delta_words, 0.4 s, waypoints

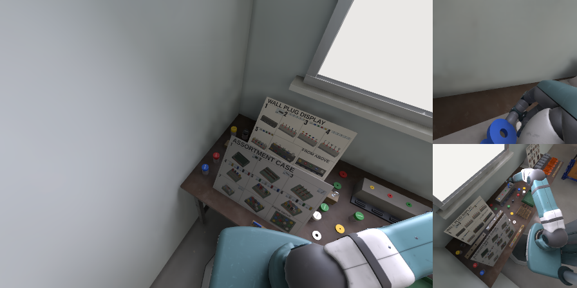R 886 797 221, -1 98 19, 100 1 2, 18, tips 17 24 106, 17 68 108, 6 44 66. Base. Camera 910, 0 82 58, 100 0 0

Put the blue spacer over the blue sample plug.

R down 8 near 1 tipright 1 close 15t500502499i501496499m500500499 B500500500
